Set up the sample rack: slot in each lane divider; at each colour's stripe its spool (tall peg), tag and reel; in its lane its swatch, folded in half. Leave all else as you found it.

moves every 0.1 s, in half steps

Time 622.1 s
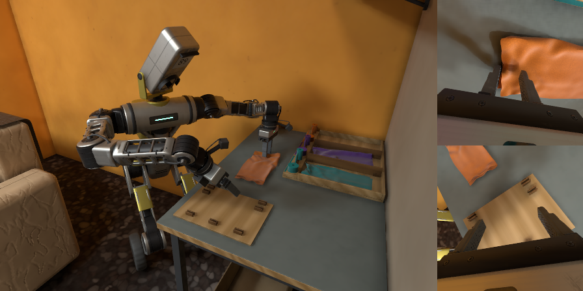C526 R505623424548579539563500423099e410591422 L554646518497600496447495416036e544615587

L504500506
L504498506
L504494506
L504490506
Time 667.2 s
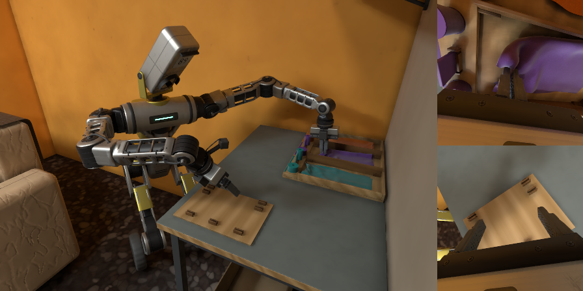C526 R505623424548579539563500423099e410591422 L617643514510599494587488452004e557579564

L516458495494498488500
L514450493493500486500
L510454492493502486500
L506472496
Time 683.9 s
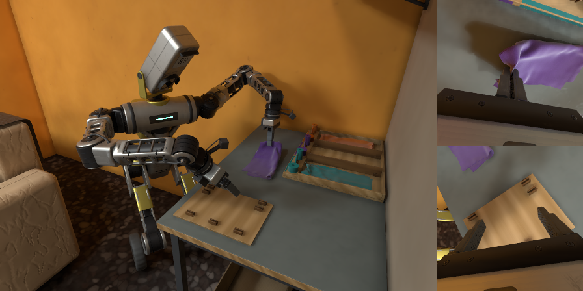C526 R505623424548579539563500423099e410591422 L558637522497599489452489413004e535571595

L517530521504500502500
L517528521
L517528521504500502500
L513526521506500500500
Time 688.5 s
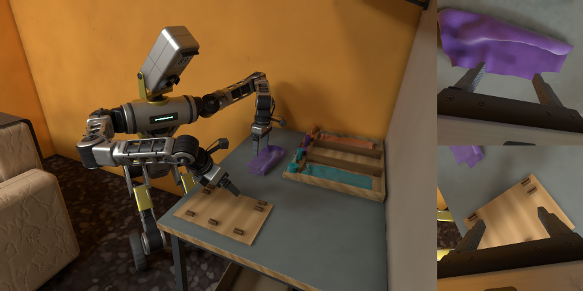C526 R505623424548579539563500423099e410591422 L545638509500600500446500416090e549577581

L498536500
L500528500
L502522500
L500518502
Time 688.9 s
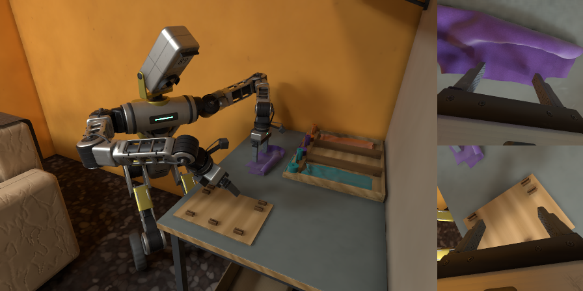C526 R505623424548579539563500423099e410591422 L545644509500600501445500416090e550578580

L500516502
L500510500
hold
hold
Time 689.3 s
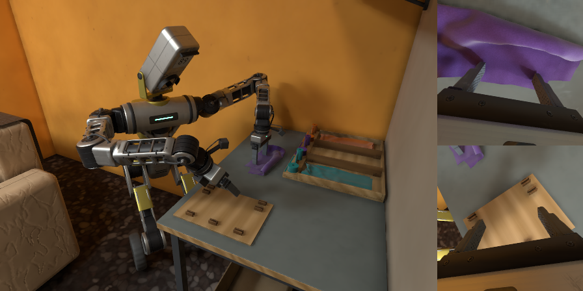C526 R505623424548579539563500423099e410591422 L545647509500600501445500416090e550578580

hold
hold
L500502500
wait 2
L500502500
hold
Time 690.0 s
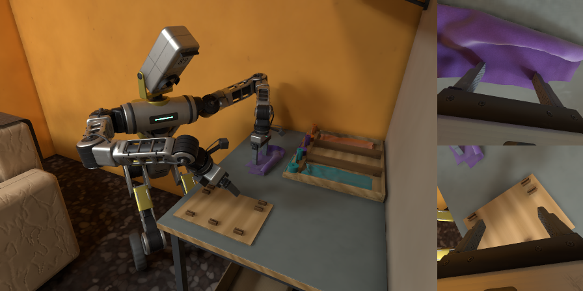C526 R505623424548579539563500423099e410591422 L545647509500600500445500416090e550578580

L500502500
hold
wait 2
L500502498
L500502494500496500500
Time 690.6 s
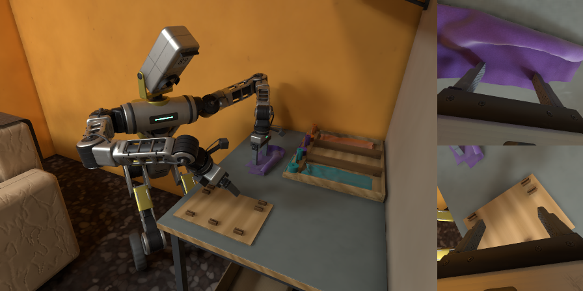C526 R505623424548579539563500423099e410591422 L545647509500600500445500416090e550579580

L498502492500494500500
L498502490500494500500
L498502488500494500500
L498502488500494500500
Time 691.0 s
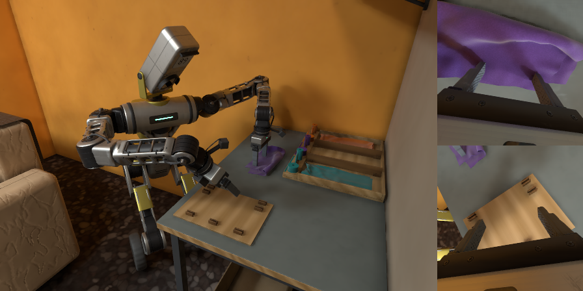C526 R505623424548579539563500423099e410591422 L545648507500600500449500414090e552582578

L498502490500494500500
L498502490500494500500
L498502490500494500500
L498502490500494500500
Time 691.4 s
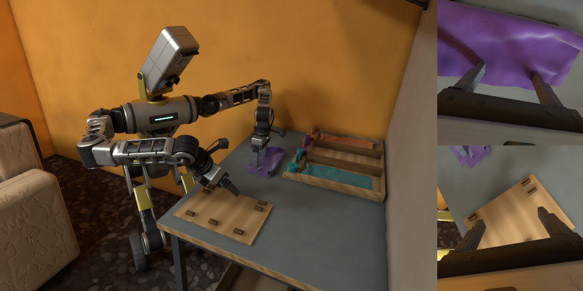C526 R505623424548579539563500423099e410591422 L544648505499600500453500412090e553586576

L498502488500494500500
L498502488500494500500
L498502488500494498500
L498502488500494498500
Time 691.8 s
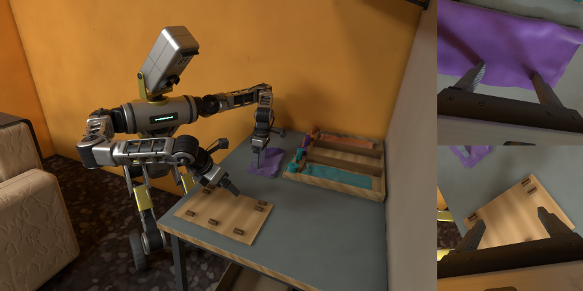C526 R505623424548579539563500423099e410591422 L544648503500600500456500410090e555591574

L498502490500494500500
L498502490500494500500
L498502490
hold
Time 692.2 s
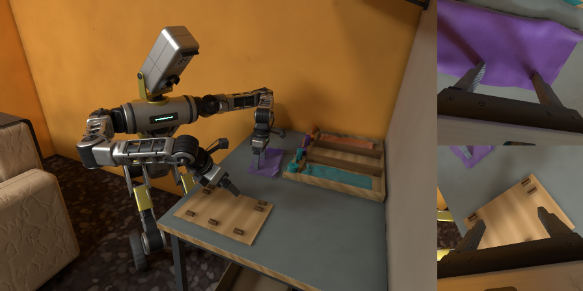C526 R505623424548579539563500423099e410591422 L543648501500600500460500408090e556595572

hold
hold
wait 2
L500502496
L500502494
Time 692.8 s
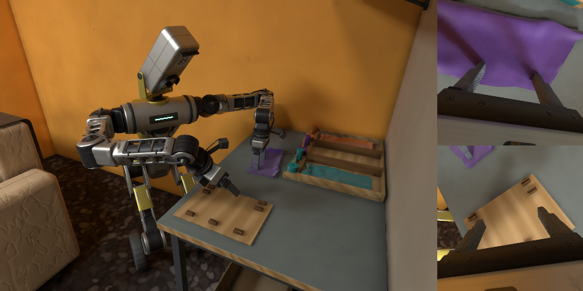C526 R505623424548579539563500423099e410591422 L543648500500600500460500408090e556596571

L500502494
L500502494
L500502494
L500502494
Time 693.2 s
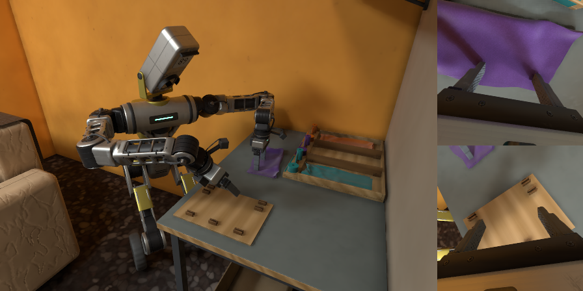C526 R505623424548579539563500423099e410591422 L543648499500600500460500408090e557599570

hold
hold
hold
L500496500
L498490500
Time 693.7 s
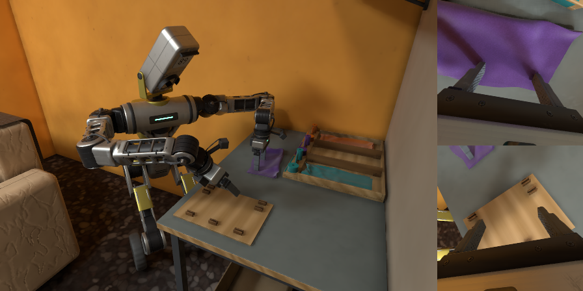C526 R505623424548579539563500423099e410591422 L543647499500600500460500408090e557600569

L498486498
L500486500
L500480502
L502474504
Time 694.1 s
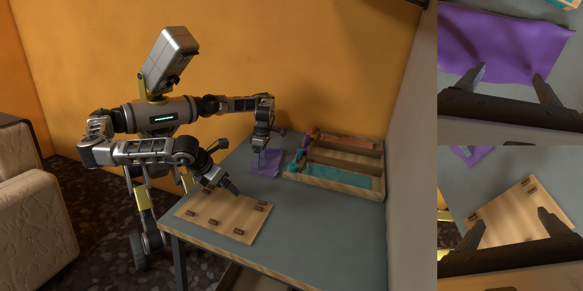C526 R505623424548579539563500423099e410591422 L543644499500600500460500408090e557600569

L502472504
L508472510
L519472525
L530472541498502496500
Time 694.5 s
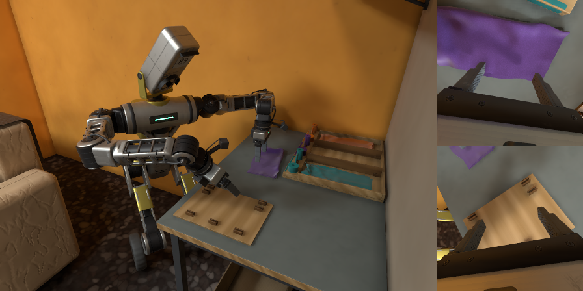C526 R505623424548579539563500423099e410591422 L545638502500600500460500408090e556594572

L532474551498504496500
L530474555498506496500
L532474555496506496500
L532474551496504496500
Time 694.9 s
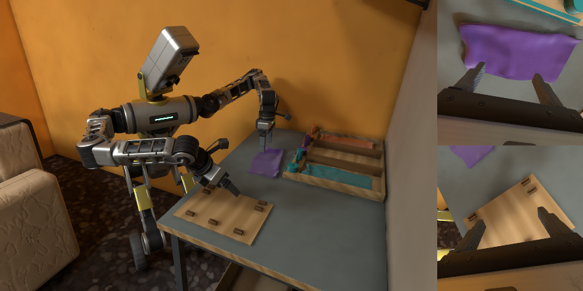C526 R505623424548579539563500423099e410591422 L552632513503600498456500410090e544572586

L521484531
L508496510
hold
hold
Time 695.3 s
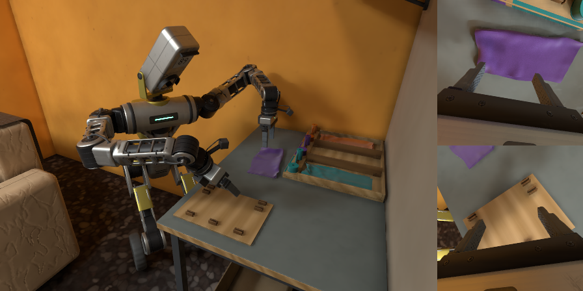C526 R505623424548579539563500423099e410591422 L555630517504600497456499410090e539569589

L511504516500502500460
L523508533498504502460
L528508539496504502465
L527508537496504502500
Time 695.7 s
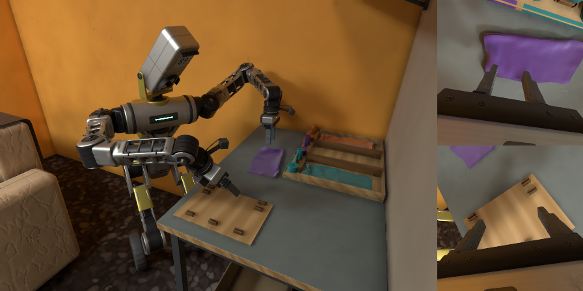C526 R505623424548579539563500423099e410591422 L558631523503600496454498411046e535568593

L527510537496502502500
L525510535496502502500
L515506523
hold
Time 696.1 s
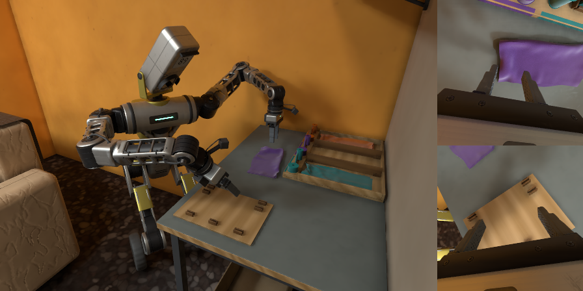C526 R505623424548579539563500423099e410591422 L563633530502600493452494412046e530567597

hold
L500500500
L500504500
L498520504502492502500
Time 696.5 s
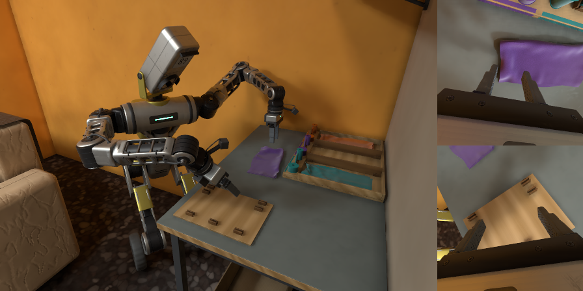C526 R505623424548579539563500423099e410591422 L563634530502600493453495412046e530567597

L496536506504484504500
L494542508506482506500
L494540510506484506500
L498532506502490504500
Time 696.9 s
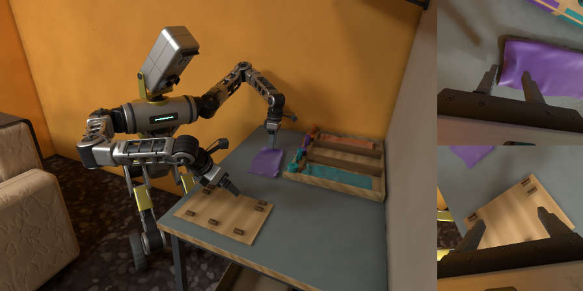C526 R505623424548579539563500423099e410591422 L562643531498600497464496407046e532567595

L498524502
L500520500
L500518500
L500510498
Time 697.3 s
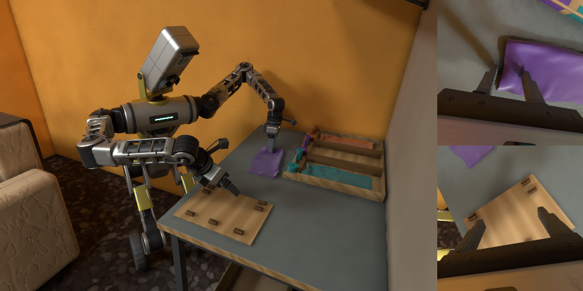C526 R505623424548579539563500423099e410591422 L562647531498600496465496406046e533568595

hold
L500500500
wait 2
L500502500
L500506500
L500508500
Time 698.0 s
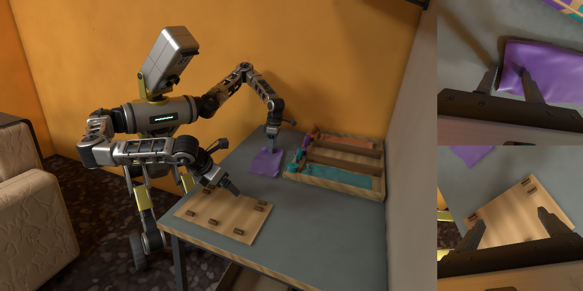C526 R505623424548579539563500423099e410591422 L562647531498600496465496406046e534568594

L500508500
L500508500
hold
hold
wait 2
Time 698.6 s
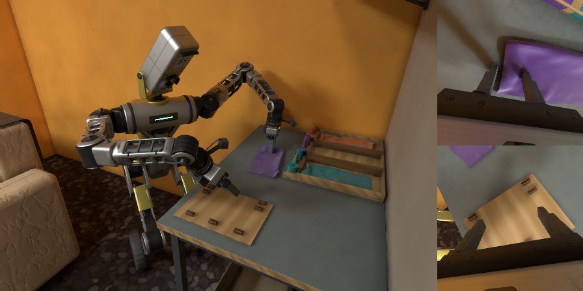C526 R505623424548579539563500423099e410591422 L562648531498600497465496406046e534568594

L500508496500500500488
L498508492
L496506494
hold
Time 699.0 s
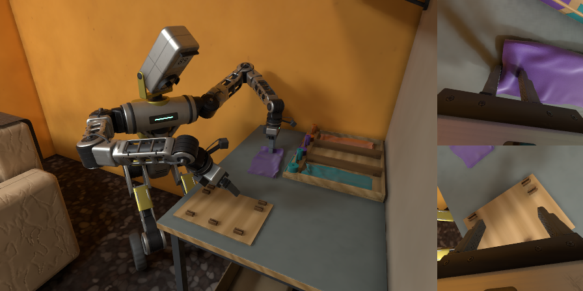C526 R505623424548579539563500423099e410591422 L562648531499600497465496406034e534568594

L498506496
hold
hold
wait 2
L496508496500500500490
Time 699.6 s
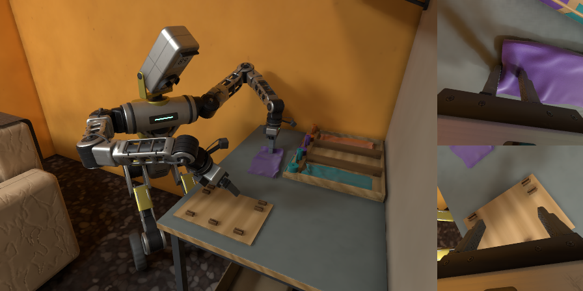C526 R505623424548579539563500423099e410591422 L562648530499600497465496406034e534568594

L494508490
L496508492502500502497
L496508494502500502490
L498508498500500500503
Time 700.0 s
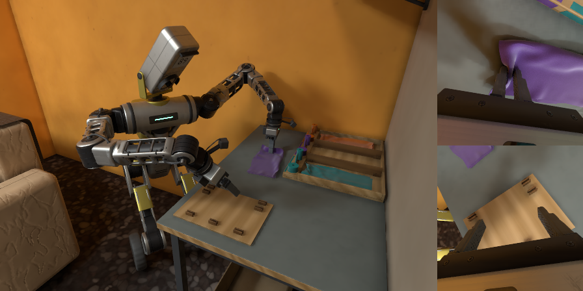C526 R505623424548579539563500423099e410591422 L561648529498600497465497406014e536569593

L500508500500500500500
hold
hold
hold
L498508496500500502490
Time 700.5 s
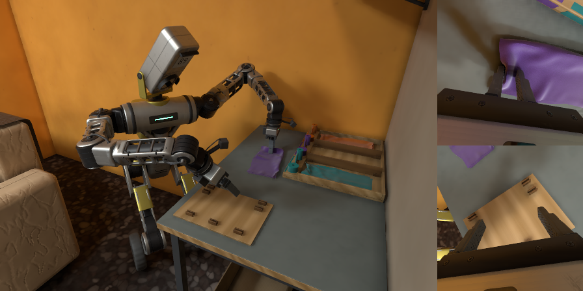C526 R505623424548579539563500423099e410591422 L561648529499600497465496406023e535569593

L494506490498500502500
L494506490
L496506494498500500497
hold
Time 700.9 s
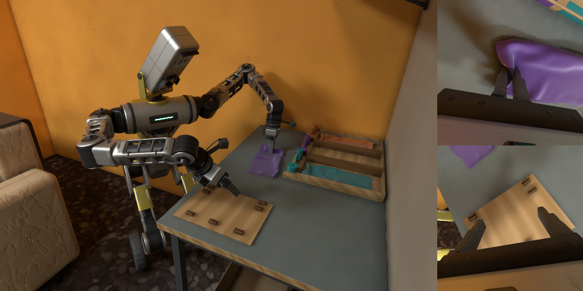C526 R505623424548579539563500423099e410591422 L561648527499600495465495406011e536569593

hold
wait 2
L498506498500500502495
L496506494500500502495
hold
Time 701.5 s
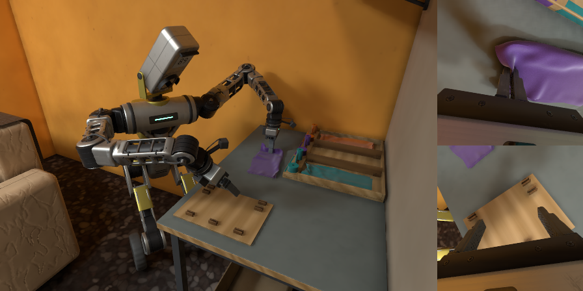C526 R505623424548579539563500423099e410591422 L560648527498600495465495406004e536569593

L498506496
hold
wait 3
L498496494
L496488492
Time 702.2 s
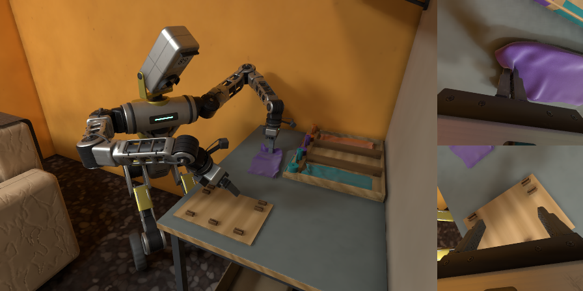C526 R505623424548579539563500423099e410591422 L560647526498600495465495406004e536569593

L496480492500502500500
L496476494502502498500
L494468490502500496500
L493458486502500494500
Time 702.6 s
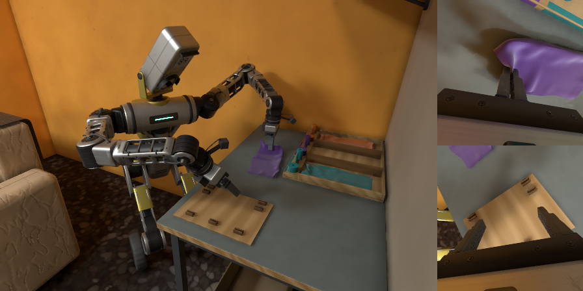C526 R505623424548579539563500423099e410591422 L559641524500600496465497407004e536569592

L493452484500500492500
L493454484500500494500
L496470490500500496500
hold
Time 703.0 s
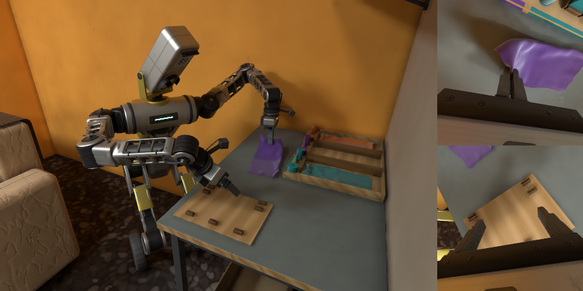C526 R505623424548579539563500423099e410591422 L558633522504600497464499407004e536568592

L500500500
hold
L498498498
L492480488
L483462475498500498500
L481452469
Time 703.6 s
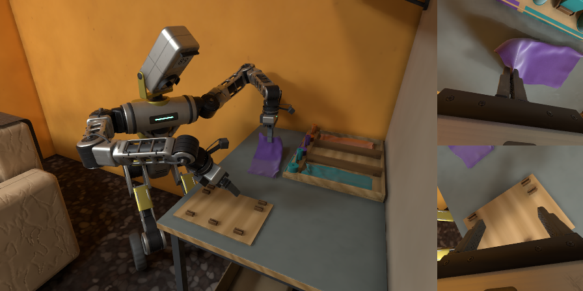C526 R505623424548579539563500423099e410591422 L556629519505600496464498407004e537569591

L481452469498500498500
L479454469498500498500
L477454469498500496500
L477456469498498496500
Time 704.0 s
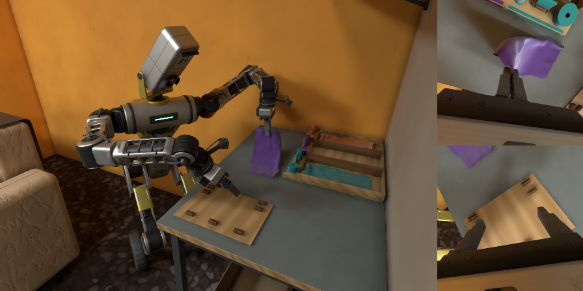C526 R505623424548579539563500423099e410591422 L552618512507600495464498407004e542570587

L477458469
L477456471498496498500
L477456473496496496500
L477454475496498496500
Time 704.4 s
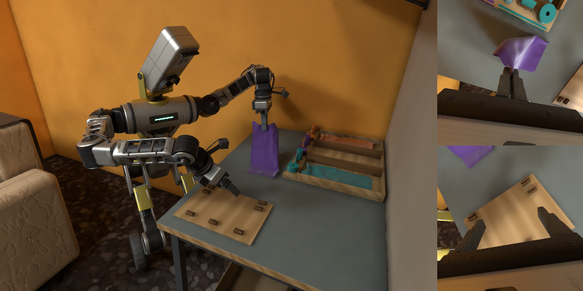C526 R505623424547579539563500423099e410591422 L547609506510599494467498406004e545567580

L479452477496498496500
L483450481496494496500
L488448488496492496500
L490448492494492494500
